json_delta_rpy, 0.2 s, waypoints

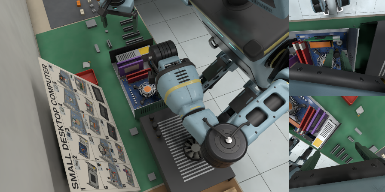R 401 -278 957, 0 0 -100, 70 -71 0, 110. L 387 -1 858, 0 0 -100, 41 91 0, 23. Base. Camera 668 400 1641, -24 -45 -86, -87 50 -2

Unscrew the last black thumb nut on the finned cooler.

{"right": {"position": {"x": -0.1, "y": 0.1, "z": -0.2}}, "left": {"position": {"x": 0.6, "y": 0.2, "z": -0.1}, "rotation": {"roll": 0.0, "pitch": 0.0, "yaw": -28.5}}}
